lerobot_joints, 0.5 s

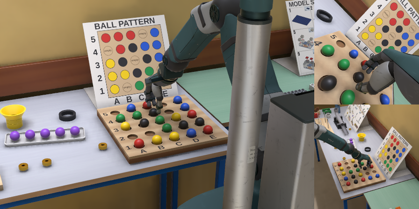R joints 3 31 102 8 0, 669 -14 819, 3 0 -100, 100 -5 3, 38, tips 15 20 125, 24 73 126, 6 72 125. Torso joints 485. Base. Camera -686 645 1570, 80 -40 -44, -44 -90 1
{"j1.pos": 2.8, "j2.pos": 30.9, "j3.pos": 102.5, "j4.pos": 8.0, "j5.pos": -0.2, "grip.pos": 39, "thumb_x.pos": 14.5, "thumb_y.pos": 19.8, "thumb_z.pos": 124.8, "index_x.pos": 24.1, "index_y.pos": 72.7, "index_z.pos": 126.0, "middle_x.pos": 6.0, "middle_y.pos": 72.5, "middle_z.pos": 125.3, "t1.pos": 485.0, "forward.pos": 0.0, "left.pos": 0.0, "turn_left.pos": 0.0}

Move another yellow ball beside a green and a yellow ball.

{"j1.pos": 7.7, "j2.pos": 23.8, "j3.pos": 112.5, "j4.pos": 5.5, "j5.pos": -0.1, "grip.pos": 42, "thumb_x.pos": 15.4, "thumb_y.pos": 19.1, "thumb_z.pos": 124.8, "index_x.pos": 24.1, "index_y.pos": 75.2, "index_z.pos": 125.9, "middle_x.pos": 5.9, "middle_y.pos": 74.6, "middle_z.pos": 125.3, "t1.pos": 484.9, "forward.pos": -0.1, "left.pos": 0.0, "turn_left.pos": 0.0}
